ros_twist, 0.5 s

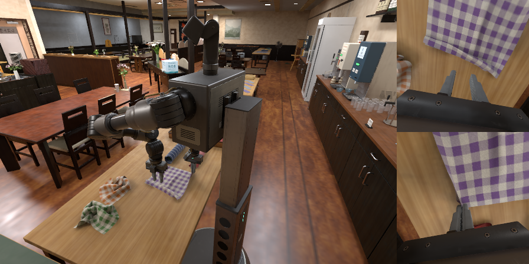R 221 -121 28, -1 8 -100, 98 19 0, 2. L 294 127 98, 0 0 -100, -98 -20 0, 33. Base. Camera -363 745 841, 48 -76 -45, -84 -54 0

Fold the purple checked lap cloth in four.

right_twist: {linear: {x: -0.007, y: -0.002, z: -0.003}, angular: {x: 0.00, y: 0.00, z: 0.00}}
right_gripper: {position: 0.016}
left_twist: {linear: {x: 0.000, y: 0.000, z: 0.000}, angular: {x: 0.00, y: 0.00, z: 0.00}}
left_gripper: {position: 0.033}
cmd_vel: {linear: {x: 0.000, y: 0.000}, angular: {z: 0.000}}
